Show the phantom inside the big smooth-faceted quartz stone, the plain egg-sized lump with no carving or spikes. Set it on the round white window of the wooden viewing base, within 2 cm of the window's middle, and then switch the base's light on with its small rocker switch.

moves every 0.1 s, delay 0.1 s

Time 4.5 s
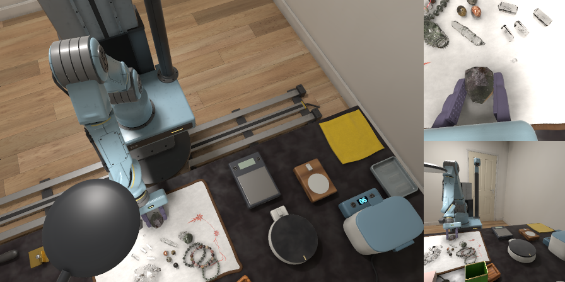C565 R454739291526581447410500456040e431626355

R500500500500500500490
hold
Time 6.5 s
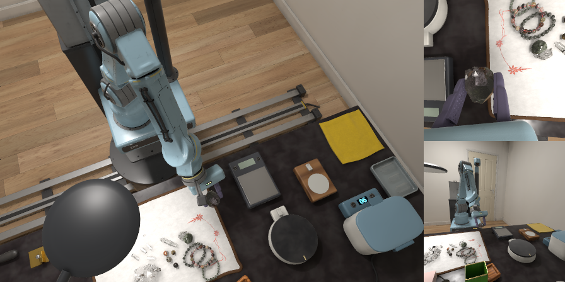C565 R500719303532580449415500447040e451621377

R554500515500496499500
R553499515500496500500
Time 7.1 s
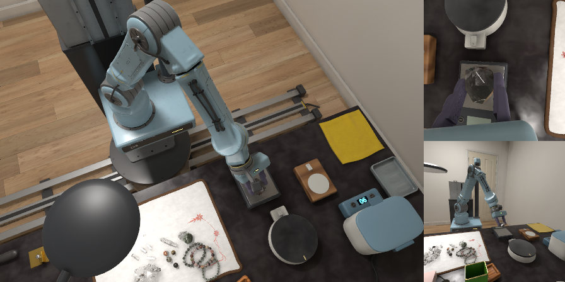C565 R534719312538579451421500439040e469627380

R552500515499496500500
R552500515500496500500
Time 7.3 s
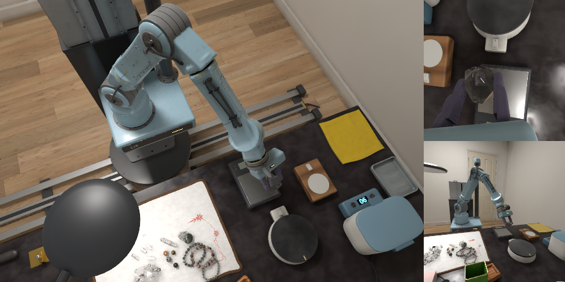C565 R546719316539578452422500437040e475631381

R552500515500496499500
R552500514499495499500
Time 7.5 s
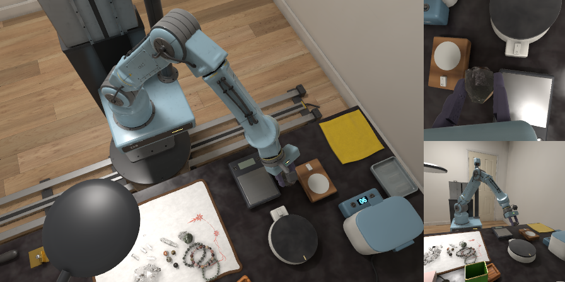C565 R555719318540578453424500435040e481634380

R546500513499496499500
R536500511499497500500
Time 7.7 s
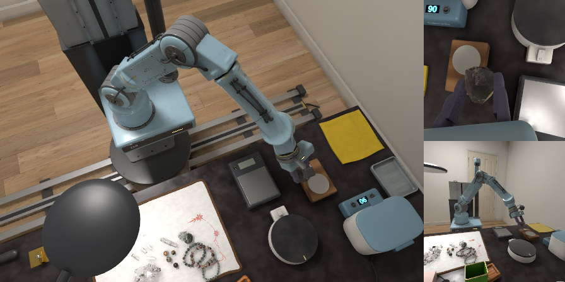C565 R569719322542578454426500432040e486639380

R520499506
hold
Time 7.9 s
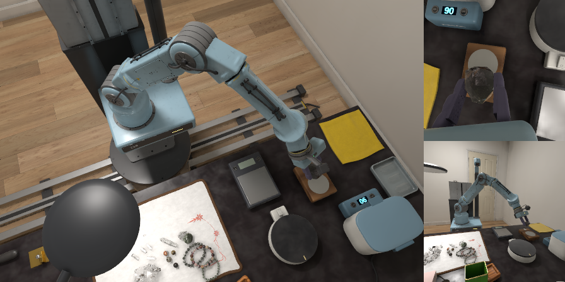C565 R577719324543578454428500431040e490642380

R501499500
hold
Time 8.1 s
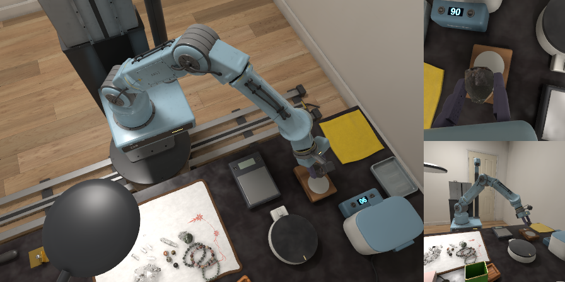C565 R579719325543578454428499430040e491644379

hold
R503505496
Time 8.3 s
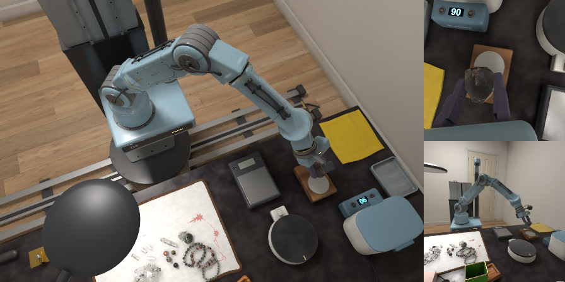C565 R579719325544578454428500430040e491644379

R507512491501500499500
R510519487
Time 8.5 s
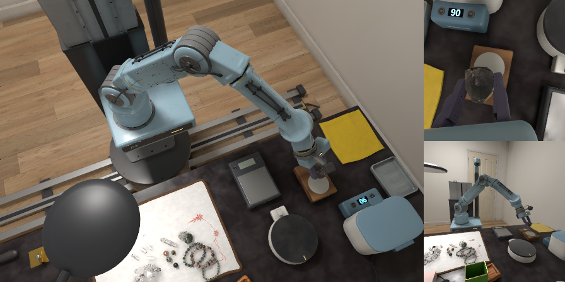C565 R580720324544578455428500430040e492644379

R510520487
R507519492500499500500
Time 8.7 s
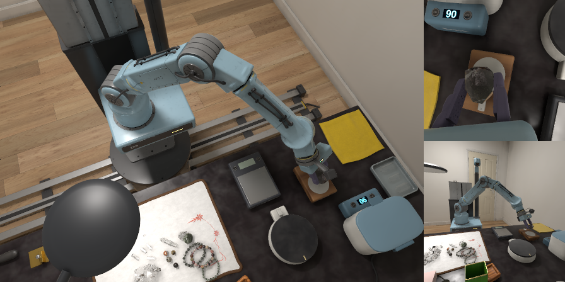C565 R582723321544578455428501431040e494648376

R503516496
R500513498
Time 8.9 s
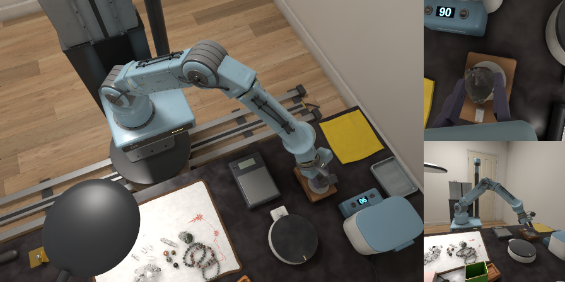C565 R584728319544578455428501430040e497651374

R500510500
R500505501
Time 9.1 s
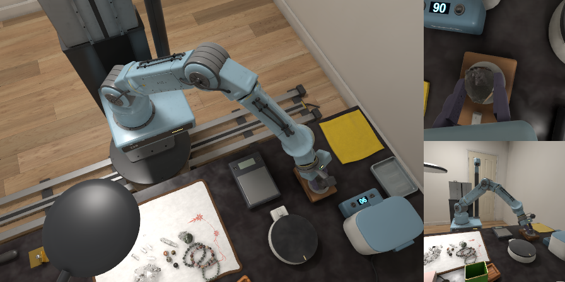C565 R584731319544578455429501430040e498652374

hold
hold
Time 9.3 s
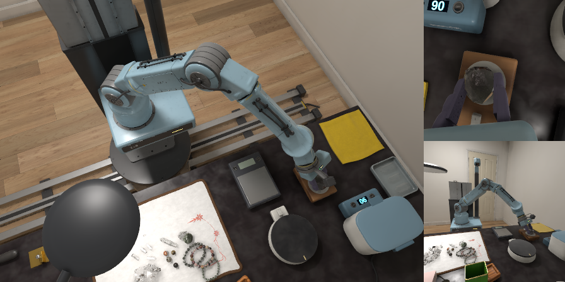C565 R584732319545578455429501430040e498653374

R498501498500500501532
R497501497
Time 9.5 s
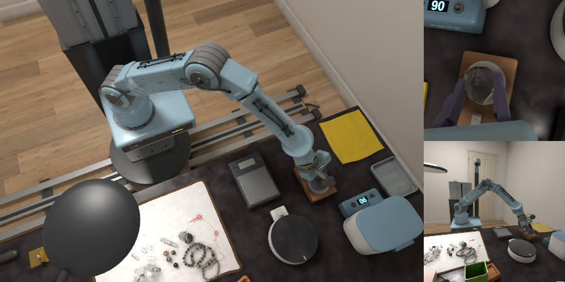C565 R584732319545578455429501430040e498653374

R497501497500500500500
hold
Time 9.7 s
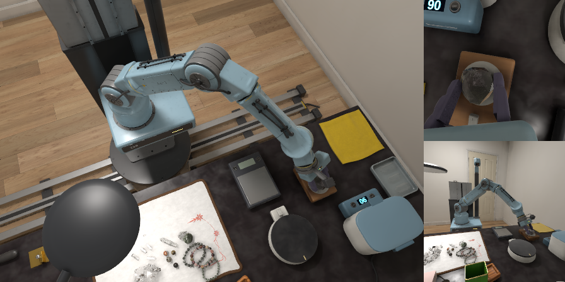C565 R583732318544578455429500430056e498653373

hold
hold
